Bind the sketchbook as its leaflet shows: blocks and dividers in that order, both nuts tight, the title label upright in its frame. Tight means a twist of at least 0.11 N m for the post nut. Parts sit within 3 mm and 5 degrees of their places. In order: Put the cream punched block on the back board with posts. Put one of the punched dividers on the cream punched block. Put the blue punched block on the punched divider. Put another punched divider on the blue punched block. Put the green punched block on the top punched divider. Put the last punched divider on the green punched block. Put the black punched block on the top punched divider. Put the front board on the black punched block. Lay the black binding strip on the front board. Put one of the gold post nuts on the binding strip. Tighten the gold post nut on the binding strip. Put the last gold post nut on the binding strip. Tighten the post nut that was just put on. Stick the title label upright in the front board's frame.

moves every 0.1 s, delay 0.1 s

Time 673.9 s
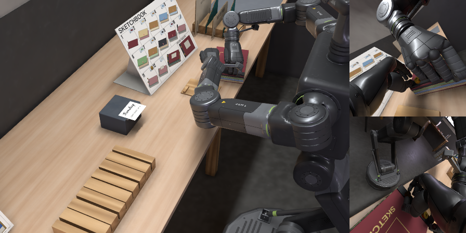C541 R562748593501600500511500401008t517530606i518563608m506543573r490541565l479539559e629687611 L538742601501586550499550414004t515463624i521444626m504444625r488443622l473441609e523701479

Rt502516492i503484491m500500497r500500497l501500497
Rm500500497r500500497l501501498
Rt502516493i503486493m500500497l501501498 Lt500504502
Rt502516492m500500497r499500497l500501498
R501499498500509500500m500500497r499500497l500500498
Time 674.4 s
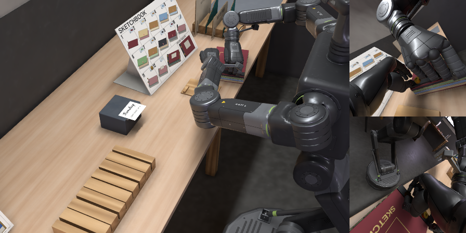C541 R562748593501600500511500401003t518534605i518560607m506543568r491541561l479540555e629686611 L538742601501586550499550414004t515463624i521444626m504444625r488443622l473441609e523701479

R500500499500522500500i503485491m500500497l500501498
R500500499500530500500 Lt499505501
R501500499500533500500m500501498r500501498l501501498
R501500499500532500500
R500500499501531500500
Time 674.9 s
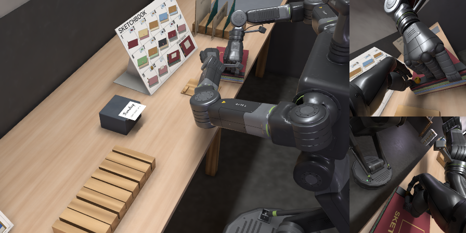C541 R562748593501600499474500403003t515534606i520560607m506543564r490541558l477541552e638685611 L538742601501586550499550414003t515462625i521444626m504444625r488443622l473441609e523701479

R500500499501523501500 Lt500505500
R500500499500512501500
R500500498500505500500t507517490m500501499r499502499
Lt500506501
hold
